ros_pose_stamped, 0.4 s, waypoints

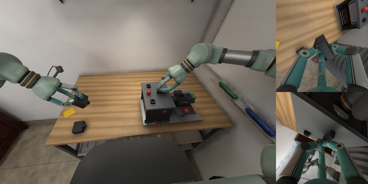R 477 -163 972, 0 64 -77, -100 0 0, 0, tips 0 -4 146, 2 5 144, -7 3 146. L 428 247 985, 8 -56 -83, 12 -82 56, 12, tips 0 28 146, 5 -4 146, -6 -4 146. Base. Head -6 46. Camera 104 -8 1342, 69 -7 -72, -10 -100 0
right_pose: {position: {x: 0.4770, y: -0.1627, z: 0.9719}, orientation: {x: -0.667, y: 0.663, z: 0.239, w: 0.241}}
right_gripper: {position: 0.0000}
right_thumb: {thumb_x: 0.0000, thumb_y: -0.0036, thumb_z: 0.1459}
right_index: {index_x: 0.0020, index_y: 0.0054, index_z: 0.1444}
right_middle: {middle_x: -0.0069, middle_y: 0.0027, middle_z: 0.1458}
left_pose: {position: {x: 0.4275, y: 0.2465, z: 0.9847}, orientation: {x: 0.953, y: 0.071, z: 0.022, w: 0.294}}
left_gripper: {position: 0.0120}
left_thumb: {thumb_x: 0.0000, thumb_y: 0.0285, thumb_z: 0.1461}
left_index: {index_x: 0.0053, index_y: -0.0040, index_z: 0.1460}
left_middle: {middle_x: -0.0055, middle_y: -0.0041, middle_z: 0.1459}
base: {forward: 0.0000, left: 0.0000, turn_left: 0.000}
head: {pan: -0.100, tilt: 0.798}

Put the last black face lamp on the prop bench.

right_pose: {position: {x: 0.4760, y: -0.1612, z: 0.9640}, orientation: {x: -0.667, y: 0.664, z: 0.241, w: 0.239}}
right_gripper: {position: 0.0552}
right_thumb: {thumb_x: 0.0000, thumb_y: 0.0310, thumb_z: 0.1160}
right_index: {index_x: -0.0330, index_y: -0.0190, index_z: 0.1019}
right_middle: {middle_x: 0.0327, middle_y: -0.0187, middle_z: 0.1016}
left_pose: {position: {x: 0.4037, y: 0.3339, z: 0.9261}, orientation: {x: 0.921, y: 0.075, z: 0.032, w: 0.381}}
left_gripper: {position: 0.0083}
left_thumb: {thumb_x: 0.0000, thumb_y: 0.0107, thumb_z: 0.1388}
left_index: {index_x: -0.0107, index_y: 0.0080, index_z: 0.1339}
left_middle: {middle_x: 0.0110, middle_y: 0.0069, middle_z: 0.1339}
base: {forward: 0.0000, left: 0.0003, turn_left: 0.001}
